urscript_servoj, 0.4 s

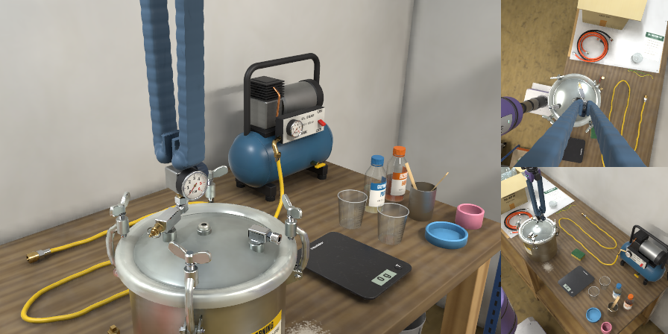R joints -26 23 98 0 60 -69, 619 287 375, 0 0 -100, 100 9 0, 10. Torso joints 330. Camera 25 690 642, 68 -62 -39, -68 -74 0
servoj([-0.4528, 0.3945, 1.7064, 0.0034, 1.0394, -1.2072])
rq_move(242)
set_torso([0.330])

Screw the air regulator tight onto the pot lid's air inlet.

servoj([-0.4544, 0.3945, 1.7065, 0.0022, 1.0381, -0.5615])
rq_move(255)
